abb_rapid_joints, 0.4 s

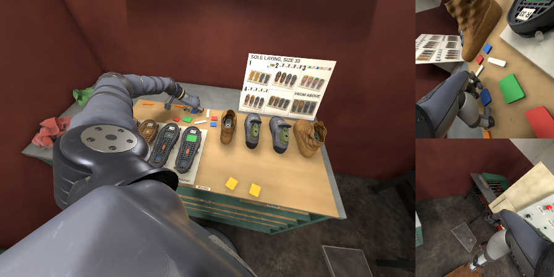R joints 71 91 -46 127 73 -91 58, 422 -421 364, 0 0 -100, 91 -42 0, 96, tips 15 -12 123, 21 106 124, 4 106 125, -13 107 122, -28 104 102. L joints 56 68 -89 49 150 -46 -115, 518 576 10, 23 15 -96, -55 83 0, 28, tips 16 -17 106, 16 -77 107, 6 -44 74, -10 -40 66, -21 -40 59. Torso joints 800. Base. Head 45 53. Camera 103 52 642, 42 42 -80, 70 -71 0
T_ROB_R: MoveAbsJ [71.1,91.3,-46.4,126.7,73.1,-90.5,57.5], vmax, fine, tool0;
T_ROB_R: g_MoveTo 96.0;
T_ROB_R: Set_thumb [15.0,-12.0,123.1];
T_ROB_R: Set_index [21.1,105.7,124.2];
T_ROB_R: Set_middle [4.0,106.2,125.3];
T_ROB_R: Set_ring [-12.5,106.7,121.6];
T_ROB_R: Set_little [-28.1,104.4,102.2];
T_ROB_L: MoveAbsJ [55.6,68.1,-88.8,49.5,150.3,-46.4,-114.9], vmax, fine, tool0;
T_ROB_L: g_MoveTo 28.1;
T_ROB_L: Set_thumb [16.1,-17.1,106.5];
T_ROB_L: Set_index [16.3,-76.8,107.5];
T_ROB_L: Set_middle [6.3,-43.7,74.2];
T_ROB_L: Set_ring [-9.7,-40.3,66.3];
T_ROB_L: Set_little [-21.5,-39.5,58.9];
Set_torso [799.9];
Set_base [0.0,0.0,0.0];
Set_head [44.7,53.4];

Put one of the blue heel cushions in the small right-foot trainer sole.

T_ROB_R: Set_thumb [14.9,-11.9,123.1];
T_ROB_L: MoveAbsJ [55.7,68.1,-88.9,49.5,150.3,-46.4,-114.9], vmax, fine, tool0;
T_ROB_L: g_MoveTo 19.0;
T_ROB_L: Set_thumb [17.0,-22.8,106.5];
T_ROB_L: Set_index [17.4,-68.6,107.5];
T_ROB_L: Set_middle [6.3,-43.7,73.6];
T_ROB_L: Set_ring [-9.7,-40.3,65.5];
T_ROB_L: Set_little [-21.3,-39.5,59.0];
